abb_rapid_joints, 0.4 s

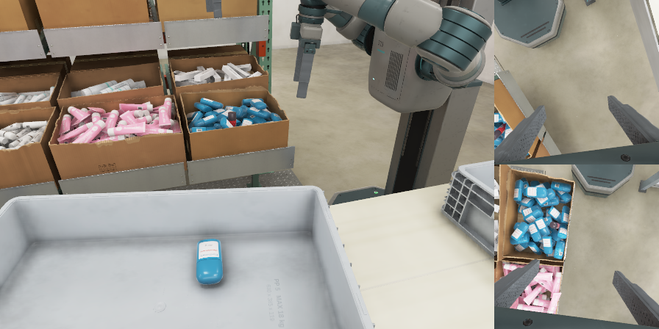R joints 125 6 -104 31 -63 115 -153, 709 -143 1178, -1 0 -100, 0 100 0, 128. L joints 117 44 -88 108 112 -97 50, 543 204 1025, 8 -8 -99, 30 95 -5, 108. Torso joints 529. Camera 922 1092 1347, -21 -83 -51, -97 26 -2
T_ROB_R: MoveAbsJ [125.1,6.1,-103.6,31.3,-62.8,115.1,-153.0], vmax, fine, tool0;
T_ROB_R: g_MoveTo 128.0;
T_ROB_L: MoveAbsJ [116.6,43.6,-87.8,108.0,112.4,-97.3,50.1], vmax, fine, tool0;
T_ROB_L: g_MoveTo 107.8;
Set_torso [529.3];

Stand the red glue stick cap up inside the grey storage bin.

T_ROB_R: MoveAbsJ [127.7,1.7,-117.4,23.1,-51.9,115.1,-159.3], vmax, fine, tool0;
T_ROB_L: MoveAbsJ [110.2,34.6,-86.1,107.8,105.7,-86.9,40.5], vmax, fine, tool0;
T_ROB_L: g_MoveTo 94.8;
Set_torso [530.6];
